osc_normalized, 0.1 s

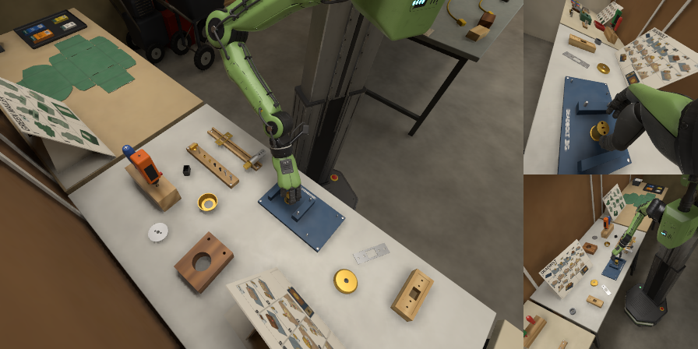R 243 -325 73, 3 4 -100, 99 -13 2, 44, tips 15 17 124, 24 76 126, 6 76 125, -10 40 66. Base. Camera 597 -556 806, -51 19 -84, 34 94 1

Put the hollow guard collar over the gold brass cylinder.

[0.000, 0.001, 0.004, 0.000, 0.000, 0.000, 0.08, 0.000, 0.000, 0.000, 0.000, 0.000, 0.000, 0.000, 0.000, 0.000, 0.000, 0.000, 0.000, 0.000, 0.000, 0.000]
